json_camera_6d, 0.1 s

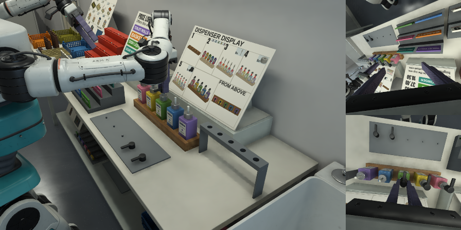R -37 -105 1082, 1 86 52, -53 -43 73, 23. L -355 -326 1245, 60 78 20, -32 0 95, 128. Base. Camera 1445, 0 -86 -51
{"right": {"position": [-0.037, -0.105, 1.082], "rotation": [-0.846, 0.282, -0.453, -0.534, -0.434, 0.726], "gripper": 0.023}, "left": {"position": [-0.355, -0.326, 1.245], "rotation": [-0.735, 0.630, -0.250, -0.323, -0.002, 0.946], "gripper": 0.128}, "base": [0.000, 0.000, 0.000]}

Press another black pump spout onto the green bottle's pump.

{"right": {"position": [-0.037, -0.107, 1.080], "rotation": [-0.846, 0.278, -0.455, -0.533, -0.433, 0.727], "gripper": 0.000}, "left": {"position": [-0.355, -0.326, 1.245], "rotation": [-0.735, 0.630, -0.250, -0.323, -0.002, 0.946], "gripper": 0.128}, "base": [0.000, 0.000, 0.000]}
